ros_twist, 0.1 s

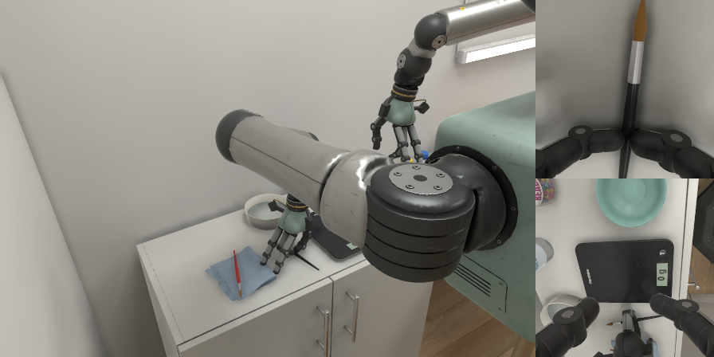R 519 -162 1054, 14 14 -98, -99 2 -14, 40, tips 0 -29 145, 23 103 129, 0 28 146, -23 102 129. L 548 112 802, -3 13 -99, 24 -96 -14, 3, tips 0 13 129, 23 -89 140, 0 -8 130, -23 -85 142. Camera -175 542 1510, 78 -39 -49, -48 -88 -5

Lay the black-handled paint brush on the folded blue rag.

right_twist: {linear: {x: 0.000, y: 0.000, z: 0.000}, angular: {x: 0.00, y: 0.00, z: 0.00}}
right_gripper: {position: 0.039}
right_thumb: {thumb_x: 0.000, thumb_y: 0.000, thumb_z: 0.000}
right_index: {index_x: 0.000, index_y: 0.000, index_z: 0.000}
right_middle: {middle_x: 0.000, middle_y: 0.000, middle_z: 0.000}
right_ring: {ring_x: 0.000, ring_y: 0.000, ring_z: 0.000}
left_twist: {linear: {x: 0.000, y: 0.000, z: 0.000}, angular: {x: 0.00, y: 0.00, z: 0.00}}
left_gripper: {position: 0.000}
left_thumb: {thumb_x: 0.000, thumb_y: 0.000, thumb_z: 0.000}
left_index: {index_x: 0.000, index_y: 0.015, index_z: 0.006}
left_middle: {middle_x: 0.000, middle_y: 0.000, middle_z: 0.000}
left_ring: {ring_x: 0.000, ring_y: 0.000, ring_z: 0.000}
